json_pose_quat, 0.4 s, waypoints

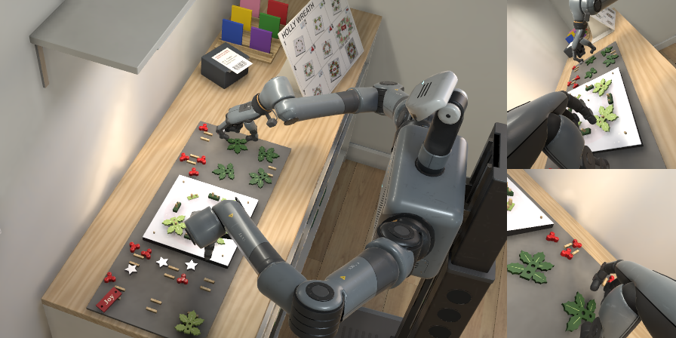R 564 -270 38, 0 1 -100, 99 10 0, 30, tips 17 15 108, 27 78 109, 6 44 75, -13 41 66. L 520 168 97, 1 1 -100, -32 95 1, 35, tips 17 -11 123, 27 -81 125, 6 -44 75, -13 -40 67. Base. Camera 241 1154 1486, 12 -67 -73, -96 -26 7
{"right": {"position": [0.564, -0.270, 0.038], "rotation": [0.002, -0.669, -0.743, -0.002], "gripper": 0.030, "thumb": [0.017, 0.015, 0.108], "index": [0.027, 0.078, 0.109], "middle": [0.006, 0.044, 0.075], "ring": [-0.013, 0.041, 0.066]}, "left": {"position": [0.520, 0.168, 0.097], "rotation": [0.004, -0.160, 0.987, 0.004], "gripper": 0.035, "thumb": [0.017, -0.011, 0.123], "index": [0.027, -0.081, 0.125], "middle": [0.006, -0.044, 0.075], "ring": [-0.013, -0.040, 0.067]}, "base": [0.000, 0.000, 0.000]}

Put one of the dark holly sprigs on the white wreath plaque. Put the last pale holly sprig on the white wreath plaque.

{"right": {"position": [0.563, -0.274, 0.028], "rotation": [0.001, -0.670, -0.743, -0.001], "gripper": 0.031, "thumb": [0.017, 0.014, 0.108], "index": [0.026, 0.078, 0.109]}, "left": {"position": [0.511, 0.238, 0.097], "rotation": [-0.001, 0.186, 0.983, 0.004], "index": [0.027, -0.082, 0.125], "middle": [0.006, -0.044, 0.074], "ring": [-0.013, -0.041, 0.065]}, "base": [0.000, 0.000, 0.001]}
